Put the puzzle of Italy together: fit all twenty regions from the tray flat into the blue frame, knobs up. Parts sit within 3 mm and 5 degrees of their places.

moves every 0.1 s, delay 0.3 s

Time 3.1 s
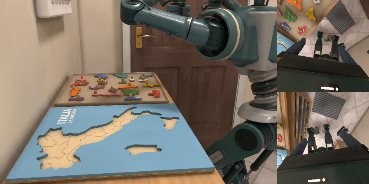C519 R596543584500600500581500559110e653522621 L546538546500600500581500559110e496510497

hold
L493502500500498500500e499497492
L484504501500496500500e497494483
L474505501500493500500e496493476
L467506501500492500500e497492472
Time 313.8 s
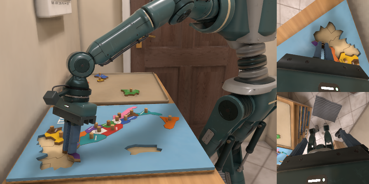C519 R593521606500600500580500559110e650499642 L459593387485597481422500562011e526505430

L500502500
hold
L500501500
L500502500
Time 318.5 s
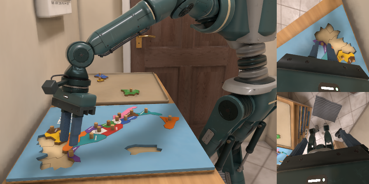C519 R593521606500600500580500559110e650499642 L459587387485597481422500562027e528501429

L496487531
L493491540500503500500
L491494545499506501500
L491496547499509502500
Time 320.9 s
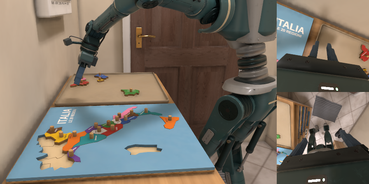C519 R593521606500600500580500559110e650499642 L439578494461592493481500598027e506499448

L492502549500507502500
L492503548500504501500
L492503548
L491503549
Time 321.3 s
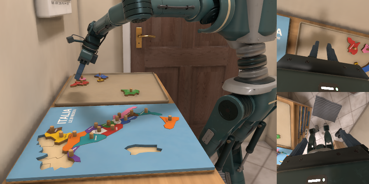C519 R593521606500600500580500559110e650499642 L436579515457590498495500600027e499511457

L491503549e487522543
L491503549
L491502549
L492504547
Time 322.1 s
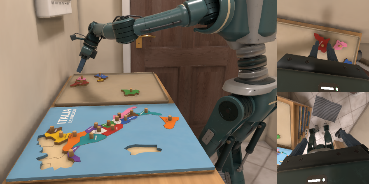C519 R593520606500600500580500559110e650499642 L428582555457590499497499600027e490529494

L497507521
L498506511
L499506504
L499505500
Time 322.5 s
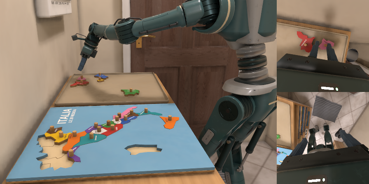C519 R593521606500600500580500559110e650499642 L425584570457590499497500600027e491530510

L500504499
L500502500
hold
hold
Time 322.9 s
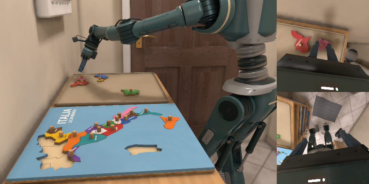C519 R593521606500600500580500559110e650499642 L425586572457590499497499600027e492531511

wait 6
L500501500
hold
L500503500
L501504501
L501505501
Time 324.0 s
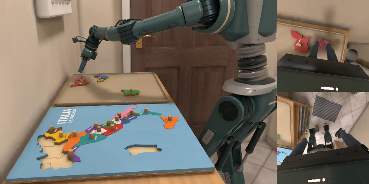C519 R593521606500600500580500559110e650499642 L425587572457590499497499600027e492531511

L500505500499501501500
L500506499
L500506500
L500506500
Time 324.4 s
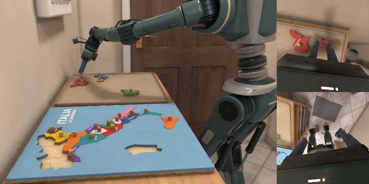C519 R593521606500600500580500559110e650499642 L425588572456590499497499600027e492532512

L500505500
L500506500
L500506500
L500505500
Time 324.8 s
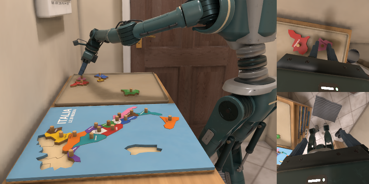C519 R593521606500600500580500559110e650499642 L425591572456590499498500600027e492533512

L500504500
L500504500
L500504500
hold
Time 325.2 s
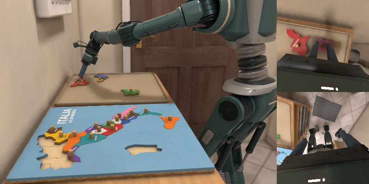C519 R593521606500600500580500559110e650499642 L425593572456590499498500600027e493533512

hold
hold
L500500500500500500473
hold
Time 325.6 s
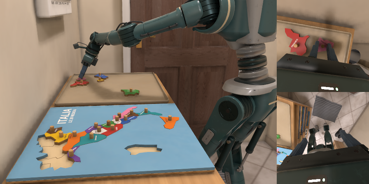C519 R593521606500600500580500559110e650499642 L425594572456590499498500600027e493534513

hold
hold
hold
hold
hold
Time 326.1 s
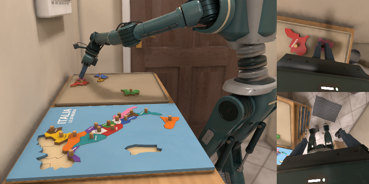C519 R593521606500600500580500559110e650499642 L425594572456590499498500600011e493534513

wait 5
L500492499
L500483498
L500474490
L501472481
L501475468
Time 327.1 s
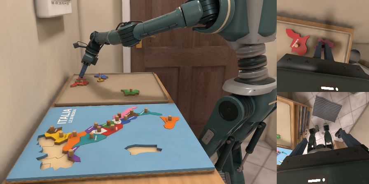C519 R593521606500600500580500559110e650499642 L425591572456590499498500600011e492532511

L502482459
L503488454500498499500
L504492452500497499500
L504493453500496500500
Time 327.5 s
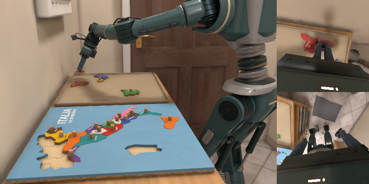C519 R593521606500600499580500559110e650499642 L426581560455589499498500600011e490528496

L503495454500495500500
L503496454500495499500
L502496453500495499500
L502496453500496500500
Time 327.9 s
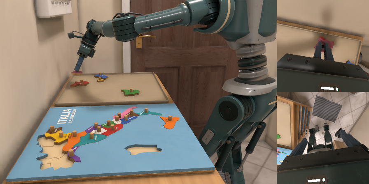C519 R593521606500600499580500559110e650499642 L428578540455589497493500600011e491523478

L503497453500496500500
L503498453499495500500
L502499453499495500500
L502501453500495500500
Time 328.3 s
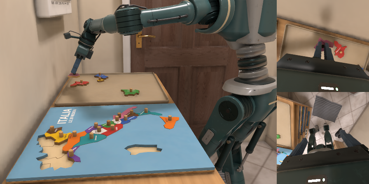C519 R593521606500600499580500559110e650499642 L429576520456590494486500599011e496515462

L503501452500495499500
L503500452500495499500
L504499452500496500500
L504499451500496500500
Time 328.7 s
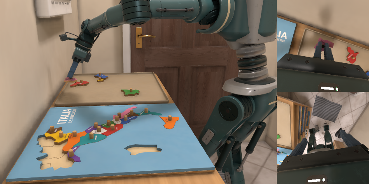C519 R593521606500600500580500559110e650499642 L430576500457590491479500598011e502506452

L503499451500495500500
L502499452500495500500
L502499452500495500500
L502500452500496500500
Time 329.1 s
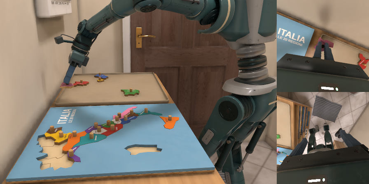C519 R593521606500600500580500559110e650499642 L432576479457590488473500596011e509496444

L502501452499496500500
L503502451499495500500
L503502452500495500500
L502502451500495500500
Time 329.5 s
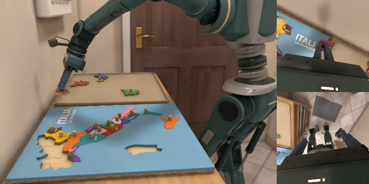C519 R593521606500600500580500559110e650499642 L433576459458590485466500594011e515489441

L503503451500495500500
L503504451500495500500
L503503451500496500500
L503504452
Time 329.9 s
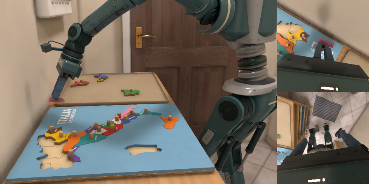C519 R593521606500600500580500559110e650499642 L434577438460590482460500591011e519487439

L503505454499499500500
L503508459499499500500
L503512463
L502515476
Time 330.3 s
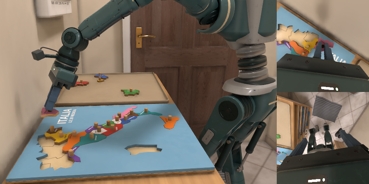C519 R593520606500600500580500559110e650499642 L435579418460590481456500590011e521490436

L501516488
L501513496
L500508499
L500506499
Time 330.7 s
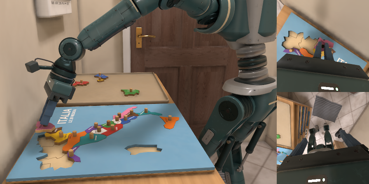C519 R593520606500600500580500559110e650499642 L436585407460590480456500590011e520496435

L500505499
L500504500
L500503500
L500502500
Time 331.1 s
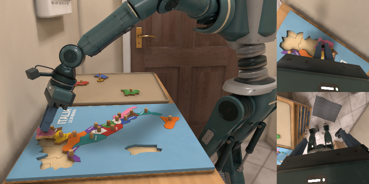C519 R593521606500600500580500559110e650499642 L437588407461590480456501590011e519498435

hold
hold
hold
hold
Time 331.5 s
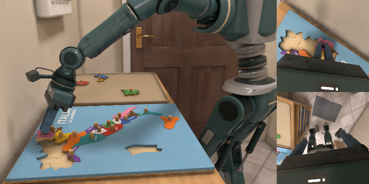C519 R593521606500600500580500559110e650499642 L436589407460590480456501590011e519499436

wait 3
L500501500
hold
L499502501
L499502501
L499503500
L500503499
L500503500
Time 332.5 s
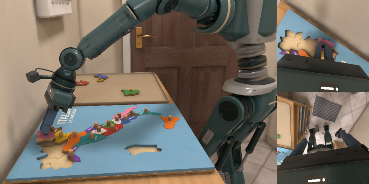C519 R593521606500600500580500559110e650499642 L436590407460590480456501590011e518499436

hold
L500502500
L500502500
hold
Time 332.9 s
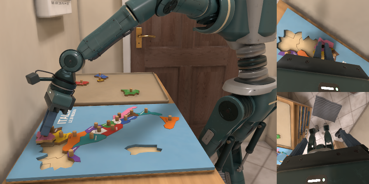C519 R593521606500600500580500559110e650499642 L436591407460590480456501590011e518500436

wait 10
L500501500
hold
L500502500
hold
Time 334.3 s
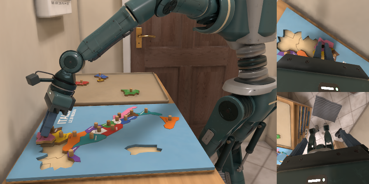C519 R593521606500600500580500559110e650499642 L436591407460590480456501590011e518500436

L500502500
hold
L500501500
L500500500
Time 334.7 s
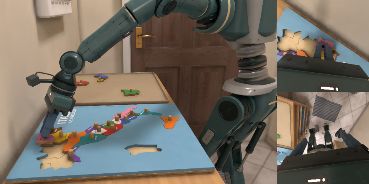C519 R593521606500600500580500559110e650499642 L436592407460590480456501590011e517501436

L500499500
hold
hold
hold
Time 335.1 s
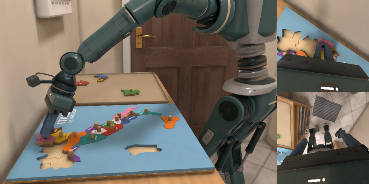C519 R593521606500600500580500559110e650499642 L436592407461590480456501590011e517501436

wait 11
L500501501
hold
L500502500
hold
L500501500
hold
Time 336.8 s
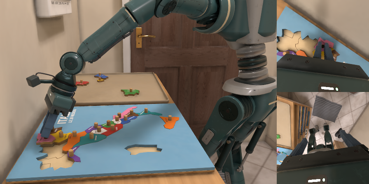C519 R593521606500600500580500559110e650499642 L436592407460590480456501590011e517501437

L500501500
L500502500
hold
L500501500
L500501500
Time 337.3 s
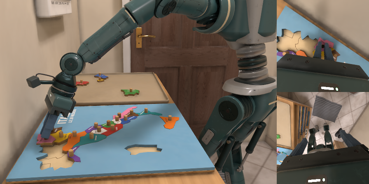C519 R593521606500600500580500559110e650499642 L436593407461590480456501590011e517501437

L500502500
hold
L500501500
hold
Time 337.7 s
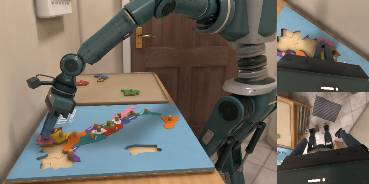C519 R593521606500600500580500559110e650499642 L436594407460590480456501590011e517501437

L500500500
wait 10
L500500500500500500514
L500500500500500500508
hold
hold
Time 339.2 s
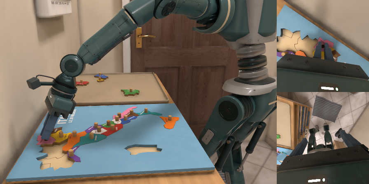C519 R593521606500600500580500559110e650499642 L436594407460590480456501590012e517501437

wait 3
L500498500
L500495500
L500492500
L500489500501500500504
L500487500
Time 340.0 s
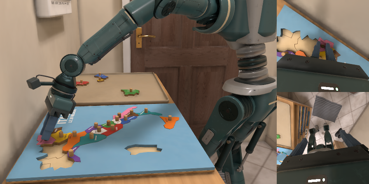C519 R593521606500600500580500559110e650499642 L436593407460590480456501590019e517501437

L500487500500500500508
L499490500
L500493500
hold
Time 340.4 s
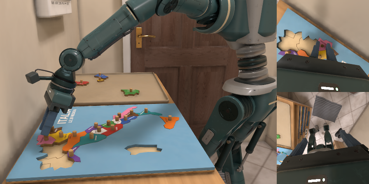C519 R593521606500600500580500559110e650499642 L436588407460590480456500590027e519498436

hold
hold
L499500500
hold
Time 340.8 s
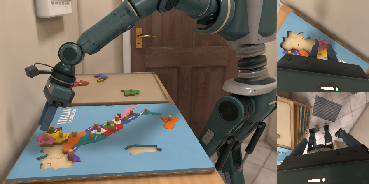C519 R593521606500600500580500559110e650499642 L436586407460590480455500590027e520497435

hold
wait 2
L501492501
L502484504
L508481514
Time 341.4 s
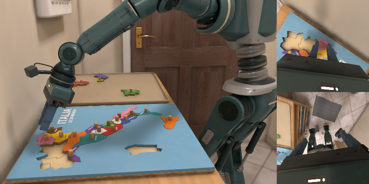C519 R593521606500600500580500559110e650499642 L436586407460590480456500590027e520497435

L514484527
L518489536
L520494540500499500500
L520498539501495499500e501474511
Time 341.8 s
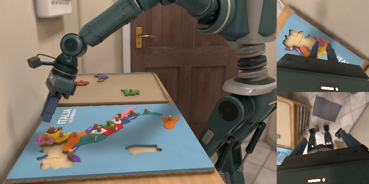C519 R593521606500600500580500559110e650499642 L439579413460590480455500590027e523489435

L519499535501489499500e498480512
L517499531501485499500e495485512
L517499529502483498500
L516500529502482498500
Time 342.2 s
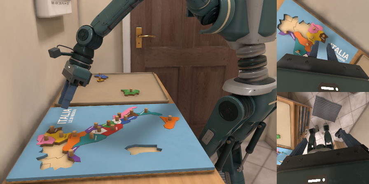C519 R593521606500600500580500559110e650499642 L447577429463590477449500586027e524477440

L517502529502482498500
L517502529502482498500
L516502529502482499500
L516502530502482499500
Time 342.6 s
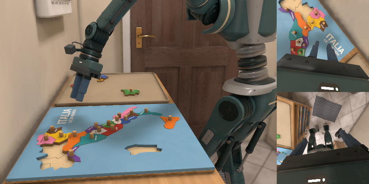C519 R593520606500600500580500559110e650499642 L454577441471591471429500571027e521474444

L517502529502482499500
L517502529502482499500
L517502529502482499500
L517503530502482499500
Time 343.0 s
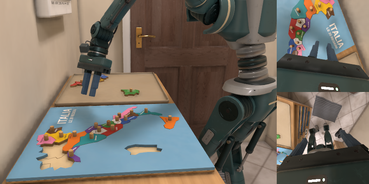C519 R593521606500600500580500559110e650499642 L460578452480592467415500553027e519474445

L517504530502482499500
L517503530502482499500e491514500
L516503530503483499500
L516503530503483500500
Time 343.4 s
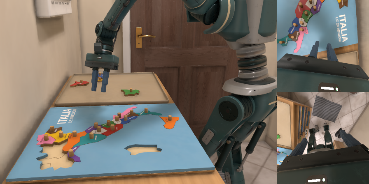C519 R593521606500600500580500559110e650499642 L469579466491593466403500525027e515478447

L516503530502482500500
L516502530502482500500
L516502531502482500500
L517503531502482500500
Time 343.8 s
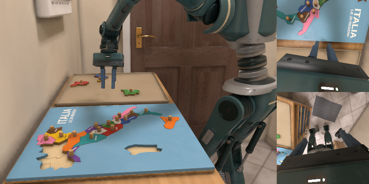C519 R593521606500600500580500559110e650499642 L475580479500595468400500500027e511484448

L517504530502482500500
L516503530502483500500
L515503530502483501500
L516503531502482501500
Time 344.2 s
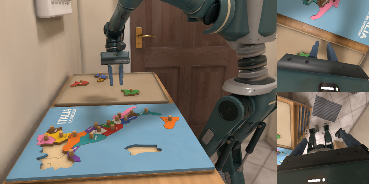C519 R593521606500600500580500559110e650499642 L482581492508596471404500474027e506491449

L516504531502483501500
L515505531502487501500
L514506529501491500500
L512507524501496500500
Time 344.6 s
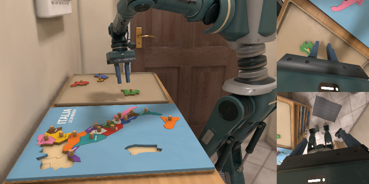C519 R593521606500600500580500559110e650499642 L489582505513596477413500450027e503500452

L509508519
L505508510500500500500
L501506504
L500505500
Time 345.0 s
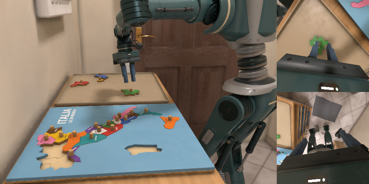C519 R593521606500600500580500559110e650499642 L494585515514597479417500444027e499511456

L500504499
hold
hold
hold
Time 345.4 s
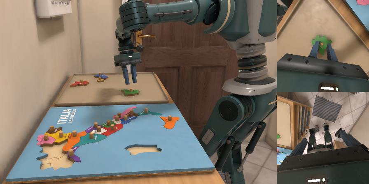C519 R593521606500600500580500559110e650499642 L494587516515597479417500444027e499514457

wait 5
L500501500
L500502500
L500503501
L500504501
L500504501
